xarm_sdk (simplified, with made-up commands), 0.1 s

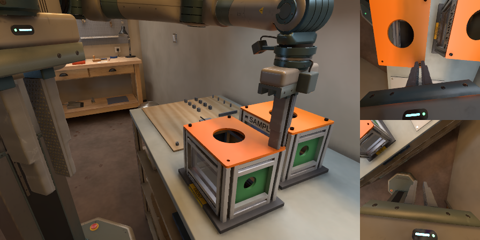R 466 -281 273, 0 0 -100, 0 -100 0, 20. L 743 33 184, 0 0 -100, 58 81 0, 9. Base. Camera 671 -416 422, -30 86 -41, 95 32 -3
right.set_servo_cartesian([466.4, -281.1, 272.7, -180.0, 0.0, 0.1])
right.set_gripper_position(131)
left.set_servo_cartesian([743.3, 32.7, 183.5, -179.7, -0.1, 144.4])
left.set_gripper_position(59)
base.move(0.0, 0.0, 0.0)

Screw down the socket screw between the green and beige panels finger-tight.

right.set_servo_cartesian([466.3, -281.1, 272.8, -180.0, 0.0, 0.1])
left.set_servo_cartesian([743.9, 33.3, 184.4, -179.8, -0.1, 144.4])
left.set_gripper_position(0)
